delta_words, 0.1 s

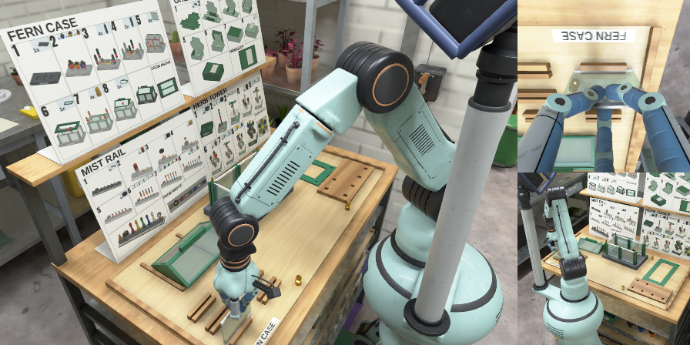R -44 707 500, 0 100 0, -90 0 -45, 5, tips 0 -7 147, 9 5 147, -12 8 147. Base. Camera 810, 0 57 82, 100 0 0

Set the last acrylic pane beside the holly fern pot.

R up 26 away 1 close 5t500506496i488493494m513492494
